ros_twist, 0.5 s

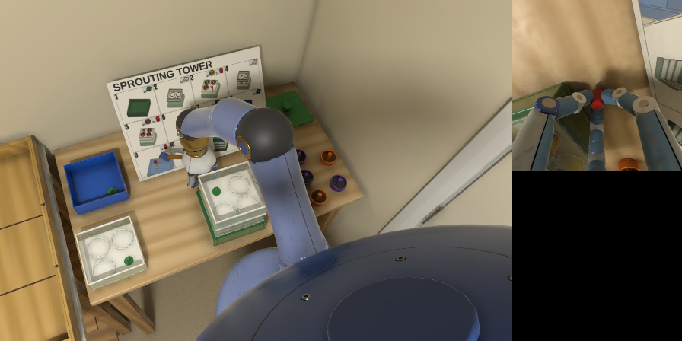R 492 80 30, -8 -5 -100, 58 -81 0, 12, tips 0 -14 146, 13 7 146, -11 7 146. Base. Camera -35 242 1047, 42 -27 -86, -41 -91 9

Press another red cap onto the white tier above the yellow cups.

twist: {linear: {x: -0.006, y: -0.001, z: 0.171}, angular: {x: 0.00, y: -0.01, z: 0.04}}
gripper: {position: 0.001}
thumb: {thumb_x: 0.000, thumb_y: 0.000, thumb_z: 0.000}
index: {index_x: 0.000, index_y: 0.000, index_z: 0.000}
middle: {middle_x: 0.000, middle_y: 0.000, middle_z: 0.000}
cmd_vel: {linear: {x: 0.000, y: 0.000}, angular: {z: 0.000}}
